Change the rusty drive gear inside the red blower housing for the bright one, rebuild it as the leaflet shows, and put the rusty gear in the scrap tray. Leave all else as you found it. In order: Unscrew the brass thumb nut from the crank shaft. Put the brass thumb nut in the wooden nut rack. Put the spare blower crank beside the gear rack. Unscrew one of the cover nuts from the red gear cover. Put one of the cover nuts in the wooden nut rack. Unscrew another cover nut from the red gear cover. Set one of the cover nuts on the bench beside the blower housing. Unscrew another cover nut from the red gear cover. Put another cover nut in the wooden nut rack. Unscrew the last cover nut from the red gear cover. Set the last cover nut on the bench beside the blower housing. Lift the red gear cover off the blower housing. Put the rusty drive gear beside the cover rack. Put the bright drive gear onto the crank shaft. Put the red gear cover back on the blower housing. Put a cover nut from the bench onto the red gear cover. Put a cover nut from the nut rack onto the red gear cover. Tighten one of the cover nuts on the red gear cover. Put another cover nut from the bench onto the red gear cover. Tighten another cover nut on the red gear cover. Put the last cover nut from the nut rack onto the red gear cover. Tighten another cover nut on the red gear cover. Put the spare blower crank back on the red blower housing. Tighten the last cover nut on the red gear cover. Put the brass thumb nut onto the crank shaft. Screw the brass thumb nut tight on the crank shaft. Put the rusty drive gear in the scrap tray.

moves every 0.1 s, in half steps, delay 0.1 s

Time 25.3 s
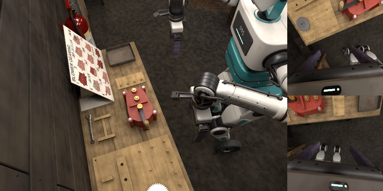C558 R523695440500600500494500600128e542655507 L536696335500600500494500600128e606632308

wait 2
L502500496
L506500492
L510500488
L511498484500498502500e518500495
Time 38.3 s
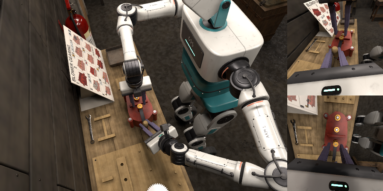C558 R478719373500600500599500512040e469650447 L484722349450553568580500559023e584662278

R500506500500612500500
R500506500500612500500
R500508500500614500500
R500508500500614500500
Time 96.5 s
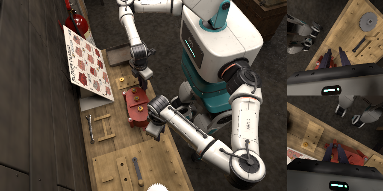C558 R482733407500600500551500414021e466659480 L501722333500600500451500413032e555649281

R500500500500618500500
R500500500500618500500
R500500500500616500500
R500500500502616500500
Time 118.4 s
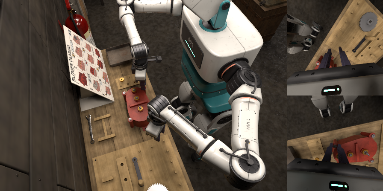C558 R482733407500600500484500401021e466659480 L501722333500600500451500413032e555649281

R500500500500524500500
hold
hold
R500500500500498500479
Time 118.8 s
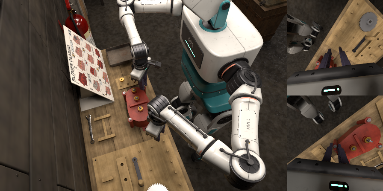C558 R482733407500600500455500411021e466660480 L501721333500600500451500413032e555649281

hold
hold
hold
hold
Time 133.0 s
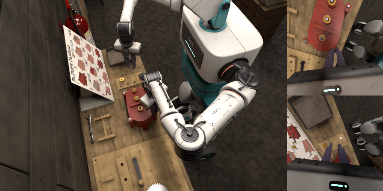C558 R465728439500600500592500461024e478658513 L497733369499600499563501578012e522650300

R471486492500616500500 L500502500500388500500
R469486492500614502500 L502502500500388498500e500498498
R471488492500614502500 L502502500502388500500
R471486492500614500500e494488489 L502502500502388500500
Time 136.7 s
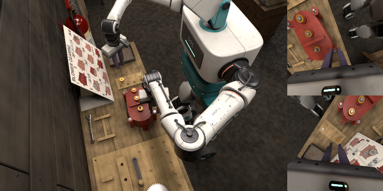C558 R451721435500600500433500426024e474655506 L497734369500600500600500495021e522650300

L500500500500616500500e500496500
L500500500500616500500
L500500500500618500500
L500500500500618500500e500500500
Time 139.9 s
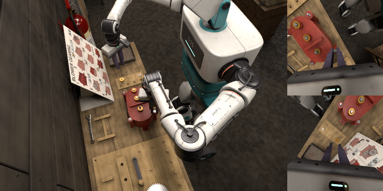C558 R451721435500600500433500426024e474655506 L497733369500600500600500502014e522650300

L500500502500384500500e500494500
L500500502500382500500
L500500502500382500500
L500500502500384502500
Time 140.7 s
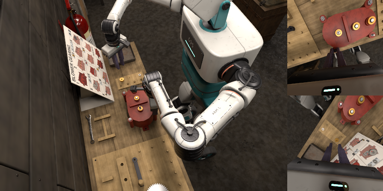C558 R451721435500600500433500426024e474655506 L497733369500600500479501598014e522650300

L498500502500384500500
L498500502500384500500
L500500500500384502500e503498496
L500500500500390502500
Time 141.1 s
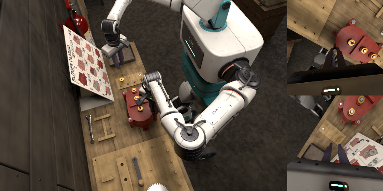C558 R451721435500600500433500426024e474655506 L497733369501600500411501545014e522649300

L500500500500432500500
L500500500502476500500
hold
L500500500500500500500
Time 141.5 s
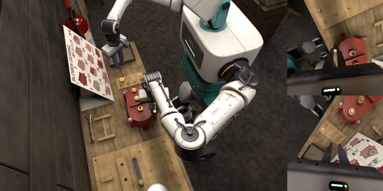C558 R451721435500600500433500426024e474655506 L497733369500600500400500494014e522649300

L500500500500500500514
L500500500500500500507
hold
hold
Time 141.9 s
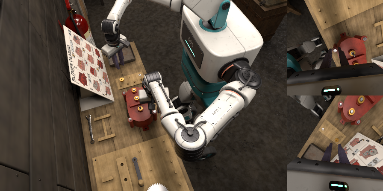C558 R451721435500600500433500426024e474655506 L497733369500600500400500494028e522649300

hold
hold
L500500500500508500500
L500500500500550500500
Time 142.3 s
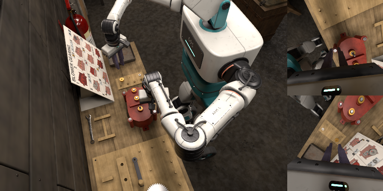C558 R451721435500600500433500426024e474655506 L497733369500600500400500495021e522649300

L500500500500594500500e500498500
L500500500500612500500
L500500500500616500500
L500500500500618500500e500496500
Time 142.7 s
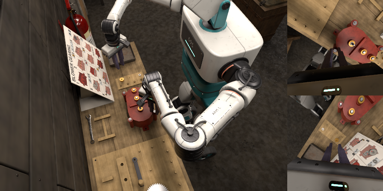C558 R451721435500600500433500426024e474655506 L497733369500600500420500559021e522649300

L500500500500618500500
L500500500500616500500
L500500500500616500500
L500500500500616502500e500498502
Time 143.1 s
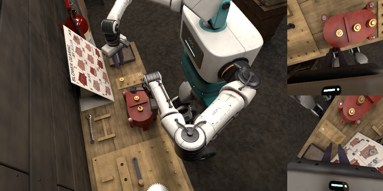C558 R451721435500600500433500426024e474655506 L497733369500600500495500600021e522650300

L500500500500618502500
L500500500500618500500
L500500500500616500500e500498500
L500500500500616500500
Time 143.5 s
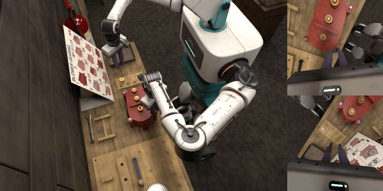C558 R451721435500600500433500426024e474655506 L497733369500600501575500567021e522650300

L500500500498618500500
L500500500500616500500
L498500500500616500500e500496500
L500500500500618502500
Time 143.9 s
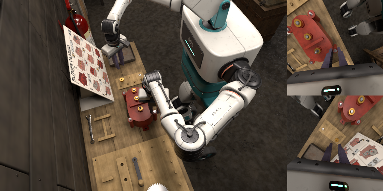C558 R451721435500600500433500426024e474655506 L497733369500600500599500485021e522651300

L500500500500618502500
L500500500500616500500e500500500
L500500500500616500500
L500500500500616500500
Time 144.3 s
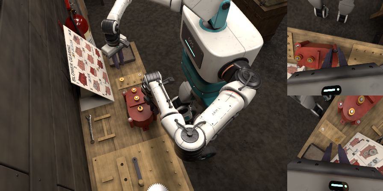C558 R451721435500600500433500426024e474655506 L497733369500600500551500414021e522650300

L500500500500616500500e500496502
L500500500500616500500
L500500500500618500500
L500500500500618500500
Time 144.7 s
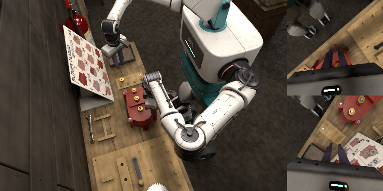C558 R451721435500600500433500426024e474655506 L497733369500600500465500406021e522650300

L500500500500608500500e500498500
L500500500500568500500
hold
hold
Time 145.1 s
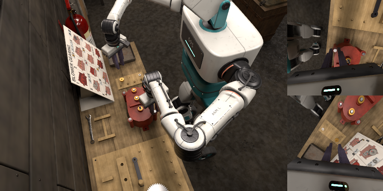C558 R451721435500600500433500426024e474655506 L497733369500600500416500445021e522650300

hold
L500500500500500500479
hold
hold
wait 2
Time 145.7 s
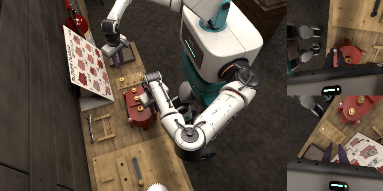C558 R451721435500600500433500426024e474655506 L496733369500600500416500445013e522650300

hold
L500500500500474500500
L500500500500426500500
L502500500500394500500e500498500
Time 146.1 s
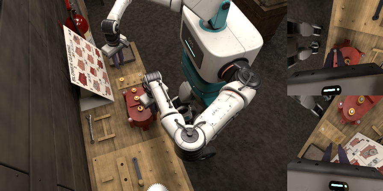C558 R451721435500600500433500426024e474655506 L496733369500600500426500433012e522650300

L502500500500384500500
L502500500500384500500
L502500500500384500500e500498500
L502500500502384500500
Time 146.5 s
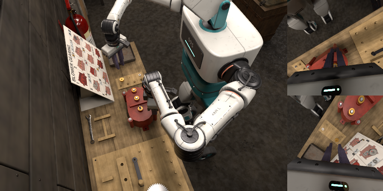C558 R451721435500600500433500426024e474655506 L496733369500600500503500400012e522651300

L502500500500384500500
L502500502500382498500e497496504
L502500502500382498500
L502500502500384500500
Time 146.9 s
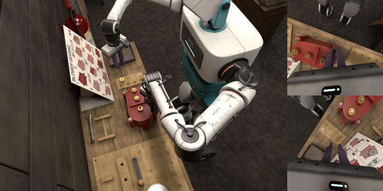C558 R451721435500600500433500426024e474655506 L496733369500600500580500440012e522650300

L502500502502384500500e502498498
L502500502502384500500
L502500502500384500500
L500500502500382500500e497496504
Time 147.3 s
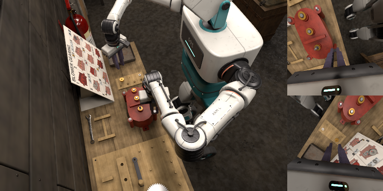C558 R451721435500600500433500426024e474655506 L497733369500600500597500523012e522650300

L500500502502382500500
L500500502502384500500
L500500502500384500500
L500500502500382500500e497496504
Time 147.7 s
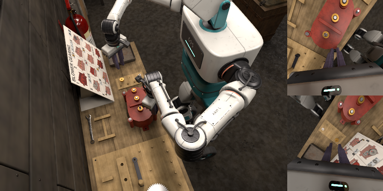C558 R451721435500600500433500426024e474655506 L497733369500600500543500590012e522650300

L498500502502382500500
L498500502502384500500
L498500502500384500500e500496498
L498500500500384500500
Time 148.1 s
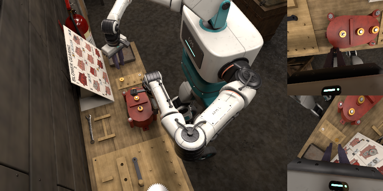C558 R451721435500600500433500426024e474655506 L497733369500600500458500591012e522650300

L498500500500382500500
L498500500500382500500e503494496
L500500500500384500500
L500500500500410502500
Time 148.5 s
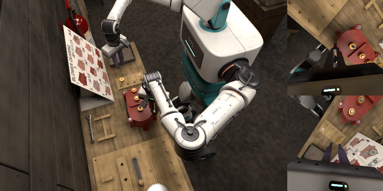C558 R451721435500600500433500426024e474655506 L497733369500600500403500524012e522649300

L500500500500456502500
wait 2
L500500500500500500515
L500500500500500500509
hold
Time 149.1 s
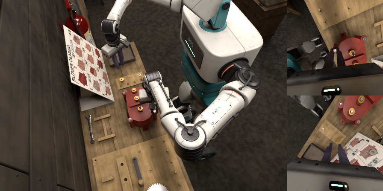C558 R451721435500600500433500426024e474655506 L497733369500600500400500494012e522649300

hold
L500500500500508500500
L500500500500548500500
L500500498500592500500e500500502
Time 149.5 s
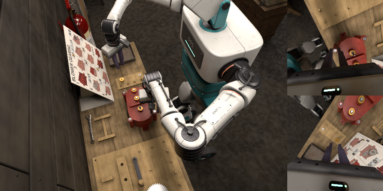C558 R451721435500600500433500426024e474655506 L497733369500600500400500496021e522649300

L500500498500612500500
L500500500500616500500
L500500500500616500500e500498500
L500500500500614500500
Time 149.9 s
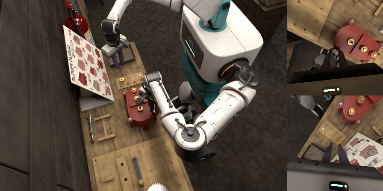C558 R451721435500600500433500426024e474655506 L497733369500600500426500567021e522649300

L500500500500614500500
L500500500500614500500
L500500500500616500500e500498500
L500500500500616500500
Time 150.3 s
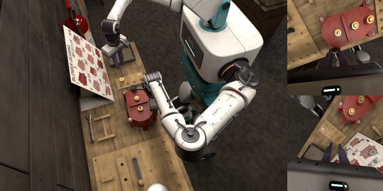C558 R451721435500600500433500426024e474655506 L497733369500600500503500600021e522650300

L500500500500614500500
L500500500500614500500e497500504
L500500500500616502500
L500500500500616502500
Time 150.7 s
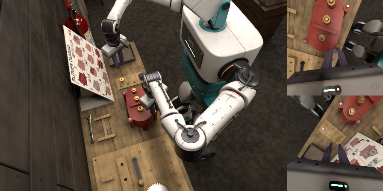C558 R451721435500600500433500426024e474655506 L497733369501600500579499562021e522650300

L500500500500614500500e500498500
L500500500500614500500
L500500500500616500500
L500500500500616500500e500500500
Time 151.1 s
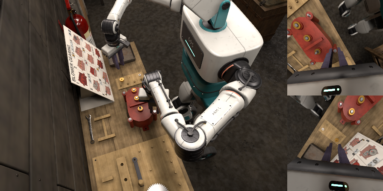C558 R451721435500600500433500426024e474655506 L497733369500600500598500479021e522650300

L498500500500614502500
L500500500500614502500
L500500500500616500500e500498500
L500500500500616500500
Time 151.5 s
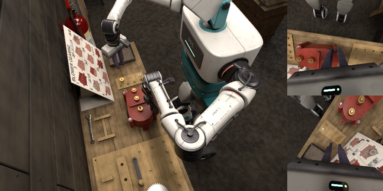C558 R451721435500600500433500426024e474655506 L497733369500600500547500412021e522651300

L500500500500614500500
L500500500500606500500
L500500500500566500500e500496500
L500500500500524500500
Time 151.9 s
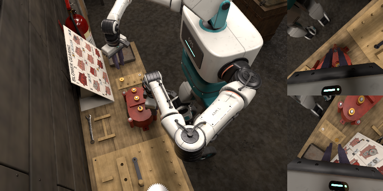C558 R451721435500600500433500426024e474655506 L497733369500600500465500406021e522651300

hold
hold
L500500500500498500479
hold
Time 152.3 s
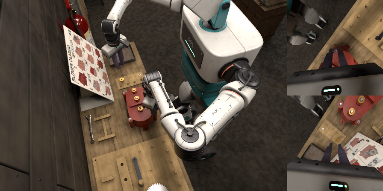C558 R451721435500600500433500426024e474655506 L497733369500600500455500411021e522650300

hold
hold
hold
hold
L500500500500492500500
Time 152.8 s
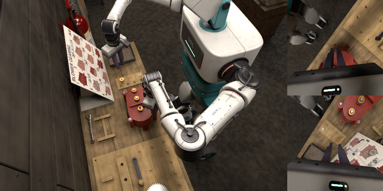C558 R451721435500600500433500426024e474655506 L497733369500600500455500411012e522650300

L500500500500452500500
L500500500500408500500
L500500500500390500500e500498500
L500500500502386500500
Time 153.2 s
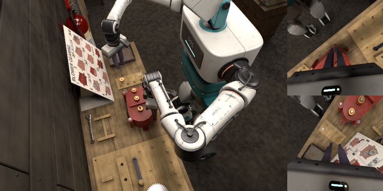C558 R451721435500600500433500426024e474655506 L497733369500600500490500401012e522651300

L502500502500384500500
L502500502500384500500e497496504
L500500502500386500500
L500500502500386498500
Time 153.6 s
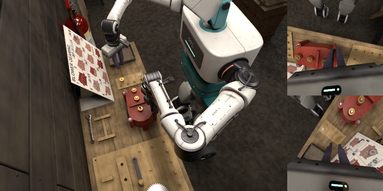C558 R451721435500600500433500426024e474655506 L497733369500600500569500428012e522650300

L500500502502384500500e502496498
L500500502502384500500
L500500502500386500500
L500500502500386500500
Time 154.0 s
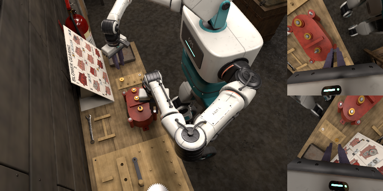C558 R451721435500600500433500426024e474655506 L497733369500600500600500507012e522650300

L500500502500384500500e500496498
L500500502500384500500
L500500502500386500500
L500500502502386500500e502494498
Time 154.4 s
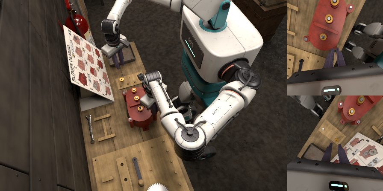C558 R451721435500600500433500426024e474655506 L497733369500600500559500581012e522649300

L500500502502384500500
L500500502500384500500
L500500502500386500500
L500500502500386500500e500496498
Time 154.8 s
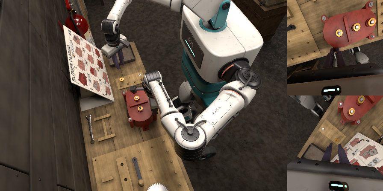C558 R451721435500600500433500426024e474655506 L497733369500600500476500597012e522649300

L500500500502384500500
L500500500502384500500
L500500500500386500500e500494502
L500500500500394500500
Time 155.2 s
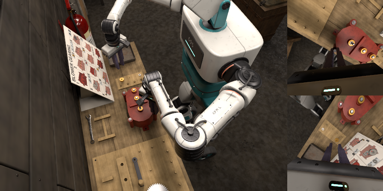C558 R451721435500600500433500426024e474655506 L497733369500600500410500544012e522649300

L500500500500432500500
hold
hold
L500500500500500500500
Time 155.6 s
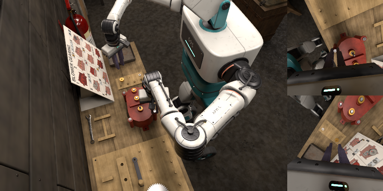C558 R451721435500600500433500426024e474655506 L497733369500600500400500494012e522648300

hold
L500500500500500500515
L500500500500500500509
hold
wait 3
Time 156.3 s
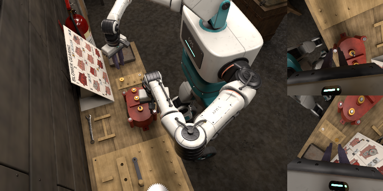C558 R451721435500600500433500426024e474655506 L497733369500600500400500494021e522648300

L500500500500508500500
L500500500500548500500
L500500500500592500500
L500500500500612500500e500498500
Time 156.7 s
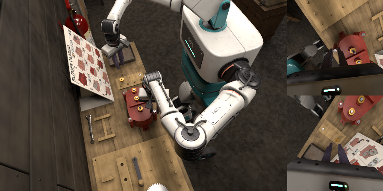C558 R451721435500600500433500426024e474655506 L497733369500600500402500519021e522648300

L500500500500614500500
L500500502500614500500
L500500500500616500500
L500500500500616500500e500498500
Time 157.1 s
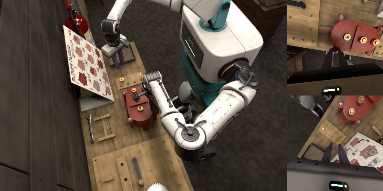C558 R451721435500600500433500426024e474655506 L497733369500600500451500587021e522649300

L500500500500614500500
L500500500500614500500
L500500500500616500500e500502500
L500500500500616500500
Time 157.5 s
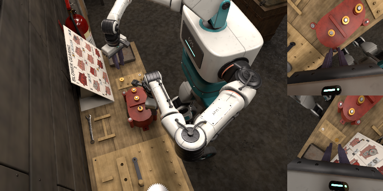C558 R451721435500600500433500426024e474655506 L497733369500600500535500594021e522650300

L500500500500616500500
L500500500500614500500e500498500
L500500500500614502500
L500500500500616502500
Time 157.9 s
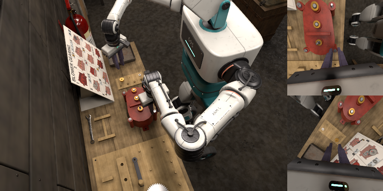C558 R451721435500600500433500426024e474655506 L497733369500600500594500533021e522650300

L500500500500616500500e500498500
L498500500500614500500
L500500500500614500500
L500500500500614500500
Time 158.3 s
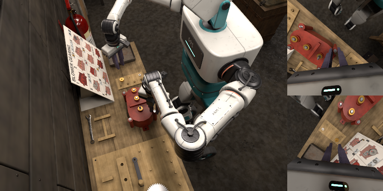C558 R451721435500600500433500426024e474655506 L497733369500600500586500449021e522650300

L500500500500616502500e500498500
L500500500500616502500
L500500500500616500500
L500500500500614498500e500500500
